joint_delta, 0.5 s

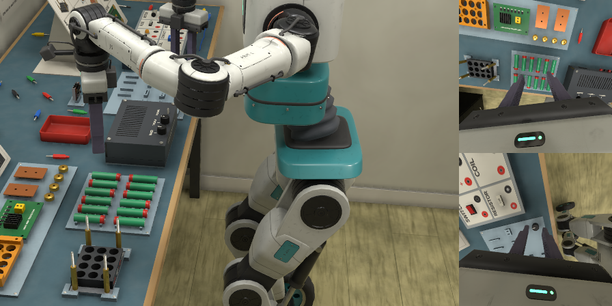R joints 82 79 -94 136 80 -83 -6, 304 -299 54, 0 0 -100, -90 44 0, 36. L joints 99 60 -91 105 96 -95 -122, 443 299 161, 0 0 -100, 22 -98 0, 60. Torso joints 340. Base. Camera 179 1660 984, -1 -85 -53, -100 -1 4

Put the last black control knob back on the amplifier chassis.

R470492483488461528504500 B500500500
